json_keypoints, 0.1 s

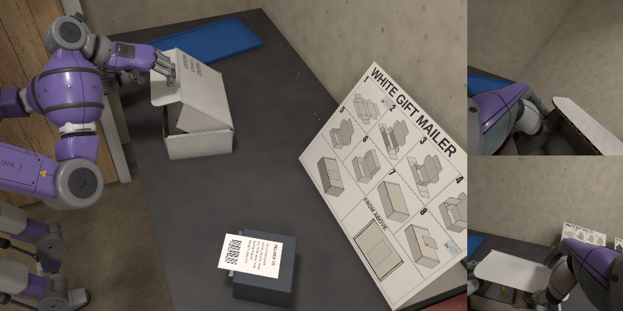R 492 44 1022, 33 21 -92, 91 -34 25, 54, tips 15 12 124, 21 81 125, 4 82 125, -12 82 122. L 576 183 934, 87 -45 -20, -49 -85 -19, 0, tips 15 -40 124, 19 -54 125, 3 -51 125, -12 -48 120. Base. Camera 391 -768 1615, 23 64 -74, 94 -35 0
{"right": {"points": [451.7, 19.4, 1132.1, 457.9, 56.8, 1012.3, 525.2, 31.4, 1030.9], "thumb": [14.9, 12.2, 124.1], "index": [21.1, 81.5, 125.2], "middle": [4.2, 81.6, 125.1], "ring": [-12.2, 81.9, 121.6]}, "left": {"points": [471.9, 237.3, 958.3, 571.4, 174.8, 932.2, 581.1, 191.8, 936.0], "thumb": [14.8, -39.7, 123.8], "index": [19.3, -53.8, 125.0], "middle": [2.8, -50.6, 125.1], "ring": [-11.7, -47.6, 120.2]}, "base": [0.0, 0.0, 0.000]}

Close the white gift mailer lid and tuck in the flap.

{"right": {"points": [480.6, 50.5, 1138.7, 471.9, 76.4, 1016.0, 542.8, 58.5, 1029.8], "index": [21.1, 81.8, 125.2], "middle": [3.7, 81.8, 125.0], "ring": [-12.2, 82.1, 121.6]}, "left": {"points": [472.2, 237.5, 957.9, 571.5, 174.6, 931.5, 581.2, 191.6, 935.4], "thumb": [9.8, -63.7, 112.7], "index": [19.8, -36.8, 117.0], "middle": [4.4, -42.7, 120.5], "ring": [-11.8, -47.2, 120.6]}, "base": [0.1, 0.2, 0.000]}
